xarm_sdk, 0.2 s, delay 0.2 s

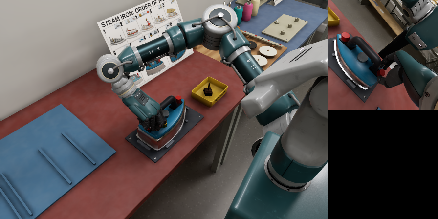R 436 -89 105, 1 0 -100, -99 -16 -1, 25, tips 15 27 124, 24 67 125, 6 67 126, -10 40 66, -21 39 60. Base. Camera 113 308 707, 38 -57 -72, -83 -56 0
arm.set_servo_cartesian([435.7, -88.7, 105.5, -179.4, 0.0, -80.8])
arm.set_gripper_position(222)
arm.move_thumb(14.8, 27.1, 124.2)
arm.move_index(24.1, 67.0, 124.9)
arm.move_middle(6.4, 67.4, 125.8)
arm.move_ring(-9.8, 40.5, 65.7)
arm.move_little(-21.3, 38.6, 59.8)
base.move(0.0, 0.0, 0.0)

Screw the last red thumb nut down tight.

arm.set_servo_cartesian([435.8, -88.3, 105.4, -179.4, 0.0, -81.0])
arm.set_gripper_position(140)
arm.move_thumb(14.9, 27.9, 124.4)
arm.move_index(24.2, 60.0, 125.0)
arm.move_middle(6.4, 58.8, 125.0)
arm.move_ring(-9.9, 40.6, 65.5)
arm.move_little(-20.9, 39.1, 59.4)
base.move(0.1, 0.0, 0.0)
